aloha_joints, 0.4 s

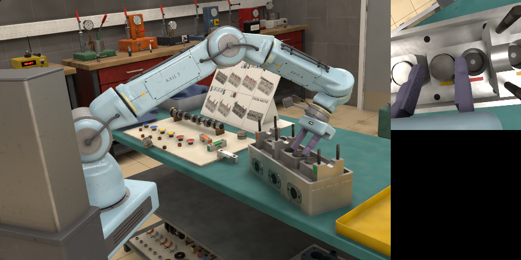R joints 48 62 -15 61 -38 123 -56, 360 -453 118, -45 48 -75, 74 68 0, 41. Torso joints 505. Base. Camera -688 -627 535, 87 39 -32, 38 -92 -9
[0.839, 1.074, -0.260, 1.066, -0.659, 2.143, -0.983, 0.57, 0.505, 0.000, 0.000, 0.000]

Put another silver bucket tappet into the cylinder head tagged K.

[0.838, 1.036, -0.263, 1.058, -0.709, 2.213, -1.029, 0.57, 0.505, 0.000, 0.000, 0.000]
